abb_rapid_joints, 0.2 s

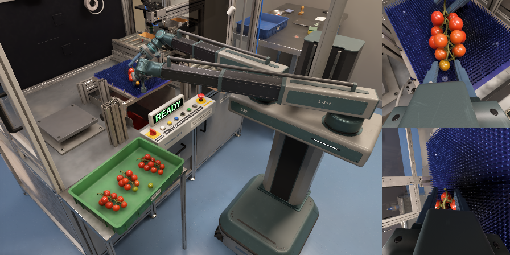R joints 92 132 132 51 -71 10, 193 -919 244, 72 -35 -60, -58 19 -80, 34. L joints -69 224 237 38 -62 -59, 273 -789 221, -34 -63 -70, -88 47 0, 33. Torso joints 644. Camera 1085 240 935, -61 -49 -62, -63 77 0
T_ROB_R: MoveAbsJ [92.4,131.7,131.7,50.6,-71.2,9.8], vmax, fine, tool0;
T_ROB_R: g_MoveTo 34.0;
T_ROB_L: MoveAbsJ [-69.4,223.8,237.3,37.5,-61.7,-58.8], vmax, fine, tool0;
T_ROB_L: g_MoveTo 33.2;
Set_torso [644.4];

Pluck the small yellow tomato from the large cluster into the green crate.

T_ROB_R: g_MoveTo 6.0;
